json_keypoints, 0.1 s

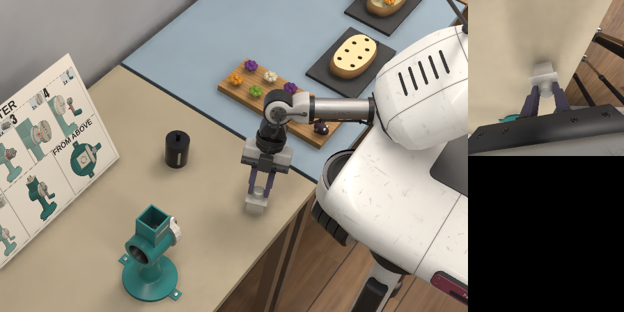R 479 -134 70, -12 32 -94, -93 -37 0, 27. Base. Camera 54 907 1532, 28 -57 -77, -83 -55 11
{"arm": {"points": [494.0, -172.5, 182.8, 500.8, -125.6, 70.1, 457.4, -142.9, 70.0]}, "base": [0.0, 0.0, 0.000]}

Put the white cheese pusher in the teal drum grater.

{"arm": {"points": [494.4, -172.2, 184.9, 498.5, -126.5, 72.1, 460.6, -141.6, 72.0]}}
